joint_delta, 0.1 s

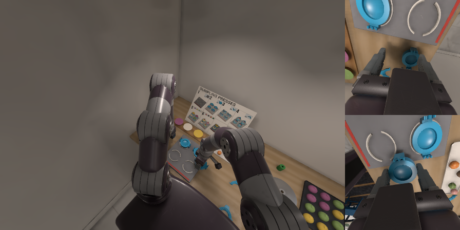R joints -47 54 15 89 -1 22 -41, 349 122 87, 1 -1 -100, 100 0 1, 67. L joints 33 43 23 108 3 6 -124, 337 370 89, 0 -1 -100, -100 -3 0, 81. Torso joints 808. Base. Camera 2 54 881, 50 42 -76, 65 -76 0

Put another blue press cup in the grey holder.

R436512493478515516549489 L576507502505482487445500 B500500500
